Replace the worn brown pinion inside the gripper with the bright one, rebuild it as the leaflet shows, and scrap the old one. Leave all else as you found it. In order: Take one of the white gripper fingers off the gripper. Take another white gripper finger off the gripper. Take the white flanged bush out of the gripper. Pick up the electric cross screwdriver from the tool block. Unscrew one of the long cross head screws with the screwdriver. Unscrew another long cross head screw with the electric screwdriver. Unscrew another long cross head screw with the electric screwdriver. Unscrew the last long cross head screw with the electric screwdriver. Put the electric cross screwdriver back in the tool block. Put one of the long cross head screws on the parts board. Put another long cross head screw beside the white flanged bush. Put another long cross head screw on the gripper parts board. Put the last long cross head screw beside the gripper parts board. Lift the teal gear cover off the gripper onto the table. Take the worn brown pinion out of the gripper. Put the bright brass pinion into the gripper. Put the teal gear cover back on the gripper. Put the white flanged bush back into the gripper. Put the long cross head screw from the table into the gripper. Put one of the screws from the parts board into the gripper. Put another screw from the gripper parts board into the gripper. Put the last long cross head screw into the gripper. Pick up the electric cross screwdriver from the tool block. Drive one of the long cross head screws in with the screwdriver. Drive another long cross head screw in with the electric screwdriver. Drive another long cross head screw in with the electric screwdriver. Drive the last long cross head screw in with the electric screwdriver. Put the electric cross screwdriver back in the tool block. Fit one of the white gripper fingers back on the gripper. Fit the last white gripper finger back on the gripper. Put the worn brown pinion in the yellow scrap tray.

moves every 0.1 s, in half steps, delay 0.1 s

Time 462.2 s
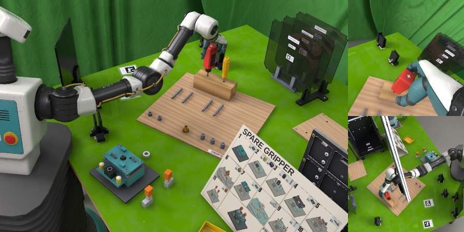C541 R546719612487598515570498571077t515501624i521592625m504593625r487593622l473592608e479712547

R496458495
R496456495
R496456495
R495454497
R496454495
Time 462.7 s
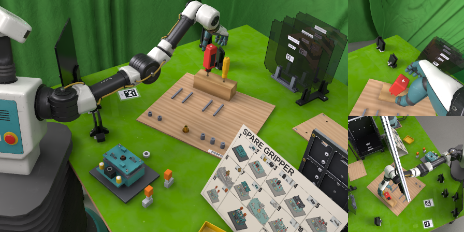C541 R546709612487598515570498571077t515501624i521592625m504593625r487593622l473592608e477701551

R497460498
R497470498
hold
R495492497
hold
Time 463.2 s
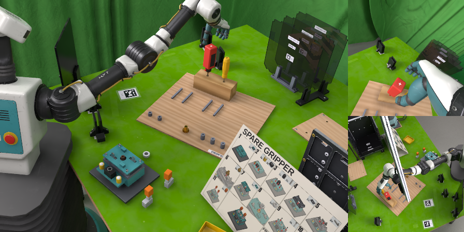C541 R547702612487598515570498571077t515501624i521592625m504593625r487593622l473592608e474689552

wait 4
R492498493
hold
hold
hold
B499501500
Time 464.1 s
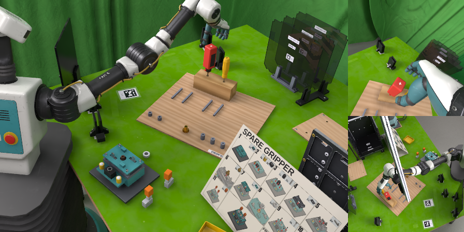C541 R546702612487598515570498571077t515501624i521592625m504593625r487593622l473592608e474690552

B494508500
B485520500
B478530499
B475533499
B478529499
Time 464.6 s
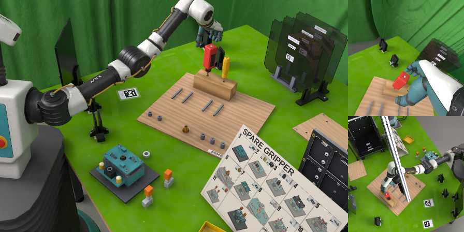C541 R537701606487598515570498571077t515501624i521592625m504593625r487593622l473592608e466691547

R499508497 B487517500
hold
R510510506
hold
R490488497
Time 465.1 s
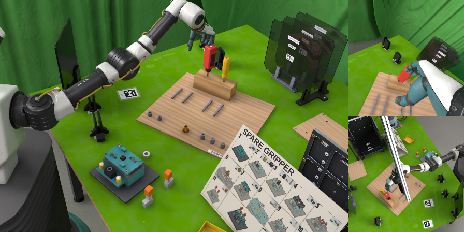C541 R531703602487598515570499571077t515501624i521592625m504593625r487593622l473592608e458690541

hold
hold
hold
hold
hold
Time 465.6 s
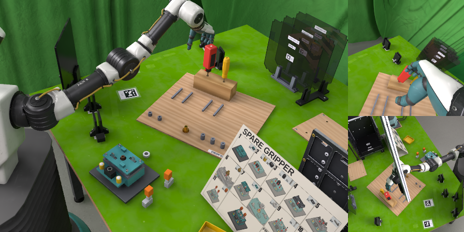C541 R530702602487598515570498571077t515501624i521592625m504593625r487593622l473592608e458690541

hold
hold
R495498497
R495500497
Re502498497
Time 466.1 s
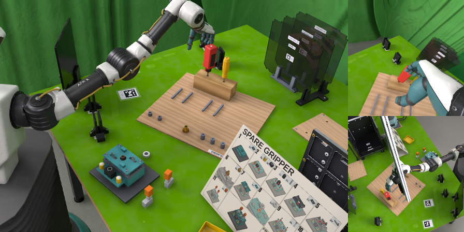C541 R530702602487598515570498571077t515501624i521592625m504593625r487593622l473592608e458690541

Re501496494
Re502494492
Re502496492
R495502497e501494491
Re503490488
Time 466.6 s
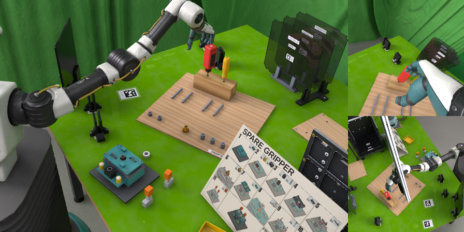C541 R530702602487598515570498571077t515501624i521592625m504593625r487593622l473592608e458690540

Re501488487
Re499486486
Re501484487
Re499478486
Re499476486
